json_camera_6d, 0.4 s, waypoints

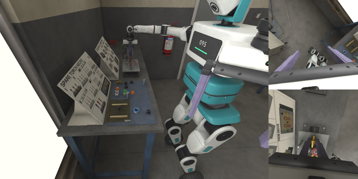R -37 -309 1179, -1 81 59, 100 -2 4, 27. L 204 77 270, -1 81 59, -84 -33 44, 128. Base. Camera 542, 1 -81 -59
{"right": {"position": [-0.037, -0.309, 1.179], "rotation": [-0.050, -0.587, 0.808, 0.999, -0.024, 0.044], "gripper": 0.027}, "left": {"position": [0.204, 0.077, 0.270], "rotation": [-0.549, 0.486, -0.680, -0.835, -0.328, 0.441], "gripper": 0.128}, "base": [0.000, 0.000, 0.000]}

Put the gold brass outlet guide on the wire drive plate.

{"right": {"position": [-0.037, -0.304, 1.182], "rotation": [-0.049, -0.586, 0.809, 0.999, -0.024, 0.044], "gripper": 0.041}, "left": {"position": [0.204, 0.077, 0.270], "rotation": [-0.551, 0.485, -0.679, -0.835, -0.328, 0.442], "gripper": 0.128}, "base": [0.000, 0.000, 0.000]}
